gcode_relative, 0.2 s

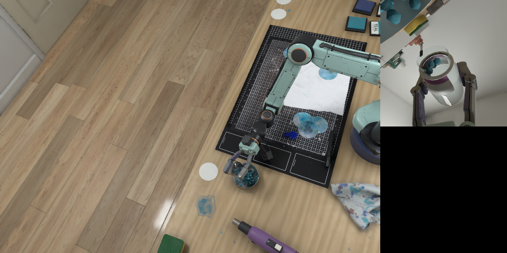R 55 467 104, -59 81 2, -74 -55 37, 42. Camera -234 558 956, 49 -2 -87, -34 -92 -17

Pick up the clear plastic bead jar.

G91 G1 X-0.5 Y-0.9 Z1.3 A0.3 B-0.1 C0.2 S32.1
